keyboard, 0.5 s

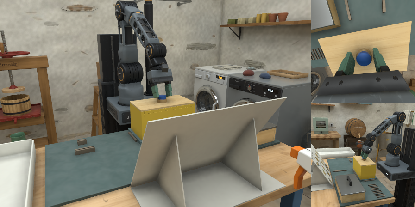R 26 251 966, 14 94 -31, -91 0 -41, 50. Base. Camera 441, 0 29 96, 100 1 0

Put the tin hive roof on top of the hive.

> d46 r32 s11 q13 x7
